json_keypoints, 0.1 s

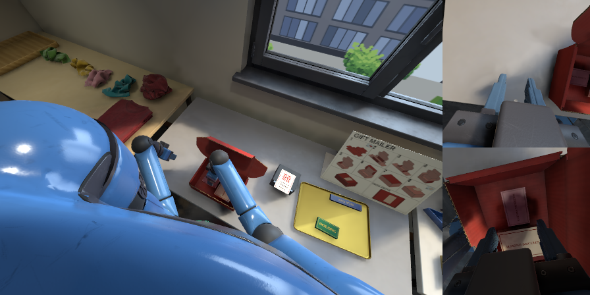R 375 203 857, 2 14 -99, 100 -7 1, 68. L 361 440 924, 37 -2 -93, -6 -100 0, 34. Base. Camera 93 30 1661, 48 23 -85, 43 -90 0
{"right": {"points": [372.9, 186.1, 975.5, 330.7, 205.7, 856.4, 418.8, 199.7, 856.9]}, "left": {"points": [316.1, 442.6, 1034.7, 359.4, 412.9, 923.5, 362.6, 467.1, 923.5]}, "base": [0.0, 0.0, 0.000]}

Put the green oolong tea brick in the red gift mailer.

{"right": {"points": [368.8, 154.4, 990.7, 326.4, 173.7, 871.6, 414.5, 167.6, 872.0]}, "left": {"points": [316.0, 442.1, 1035.1, 359.3, 412.5, 923.8, 362.5, 466.6, 923.9]}, "base": [0.0, -0.1, 0.000]}
